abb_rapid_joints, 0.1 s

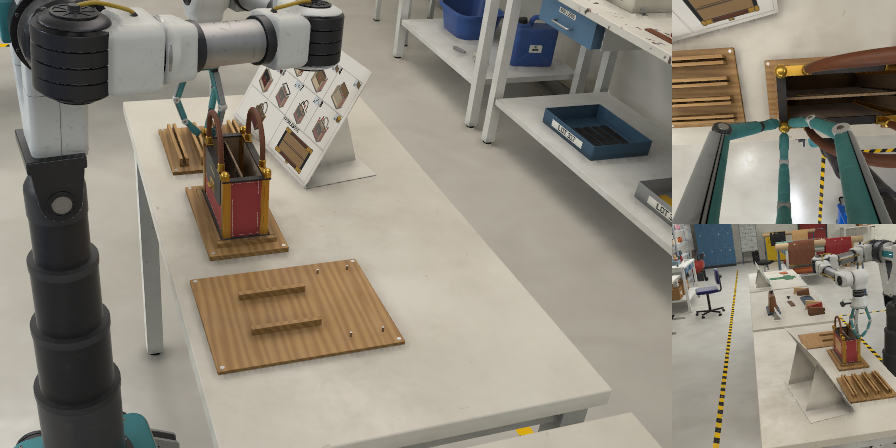R joints 86 -7 -95 87 -94 86 45, 338 228 160, 0 0 -100, -65 -76 0, 17, tips 0 -15 199, 14 7 200, -12 7 199. Torso joints 479. Base. Camera -138 -1256 909, 41 75 -53, 90 -43 8
MoveAbsJ [86.0,-7.2,-94.6,87.2,-94.0,85.7,44.9], vmax, fine, tool0;
g_MoveTo 16.6;
Set_thumb [0.0,-14.7,199.0];
Set_index [13.9,6.7,199.6];
Set_middle [-12.1,7.1,199.1];
Set_torso [479.0];
Set_base [0.0,0.0,0.0];

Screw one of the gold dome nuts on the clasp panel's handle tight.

MoveAbsJ [86.5,-7.4,-95.0,87.2,-93.9,85.5,29.2], vmax, fine, tool0;
g_MoveTo 21.0;
Set_thumb [0.0,-17.7,199.0];
Set_index [15.9,8.7,199.6];
Set_middle [-15.1,8.1,199.1];
Set_base [-0.1,-0.1,0.0];
